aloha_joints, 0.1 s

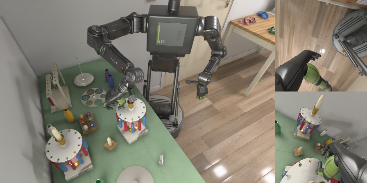R joints 101 31 -109 84 74 -100 128, 551 -245 978, -1 3 -100, 23 -97 -4, 11, tips 18 29 106, 17 66 108, 6 43 74, -10 40 66, -21 39 59. L joints -32 31 -13 126 16 -103 33, 85 268 698, -78 7 -62, -62 -19 76, 96, tips 15 12 123, 21 -106 124, 4 -106 125, -13 -107 122, -28 -104 102. Torso joints 426. Base. Camera 1026 -65 1630, -68 -10 -73, -13 99 -1
[-0.565, 0.545, -0.233, 2.205, 0.271, -1.800, 0.579, 1.00, 0.015, 0.012, 0.123, 0.021, -0.106, 0.124, 0.004, -0.106, 0.125, -0.013, -0.107, 0.122, -0.028, -0.104, 0.102, 1.769, 0.534, -1.899, 1.473, 1.290, -1.752, 2.233, 0.11, 0.018, 0.029, 0.106, 0.017, 0.066, 0.108, 0.006, 0.043, 0.074, -0.010, 0.040, 0.066, -0.021, 0.039, 0.059, 0.426, 0.000, 0.000, 0.000]

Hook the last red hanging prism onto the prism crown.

[-0.565, 0.545, -0.234, 2.205, 0.270, -1.800, 0.580, 1.00, 0.015, 0.012, 0.123, 0.021, -0.106, 0.124, 0.004, -0.106, 0.125, -0.013, -0.107, 0.122, -0.028, -0.104, 0.102, 1.770, 0.573, -1.903, 1.498, 1.276, -1.742, 2.217, 0.11, 0.018, 0.029, 0.106, 0.017, 0.065, 0.108, 0.006, 0.043, 0.073, -0.010, 0.040, 0.065, -0.021, 0.039, 0.059, 0.426, 0.000, 0.000, 0.001]
